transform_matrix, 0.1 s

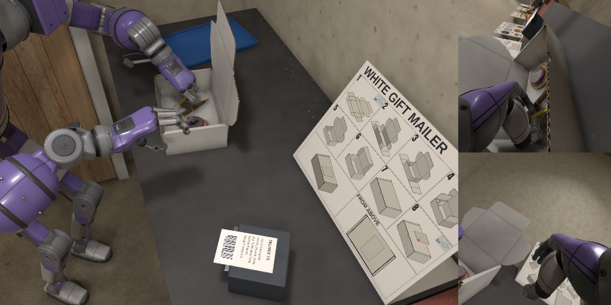R 534 -11 991, 52 47 -71, 52 48 70, 52, tips 15 13 124, 21 81 125, 4 80 126, -13 81 121. L 450 277 838, 16 28 -95, -87 50 0, 2, tips 18 -34 107, 19 -56 108, 6 -44 67, -10 -41 60. Base. Camera 838 -572 1615, -20 65 -74, 96 29 0
right matrix: -0.674 0.524 0.521 0.534 0.739 0.480 0.473 -0.011 -0.002 0.703 -0.711 0.991; gripper: 0.052; thumb: 0.015 0.013 0.124; index: 0.021 0.081 0.125; middle: 0.004 0.080 0.126; ring: -0.013 0.081 0.121
left matrix: -0.474 -0.866 0.162 0.450 -0.820 0.501 0.276 0.277 -0.320 -0.002 -0.947 0.838; gripper: 0.002; thumb: 0.018 -0.034 0.107; index: 0.019 -0.056 0.108; middle: 0.006 -0.044 0.067; ring: -0.010 -0.041 0.060
base: 0.000 0.000 0.000

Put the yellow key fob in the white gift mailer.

right gripper: 0.053
left matrix: -0.473 -0.866 0.163 0.450 -0.820 0.500 0.277 0.277 -0.321 -0.003 -0.947 0.825; gripper: 0.001; thumb: 0.017 -0.036 0.106; index: 0.019 -0.053 0.106
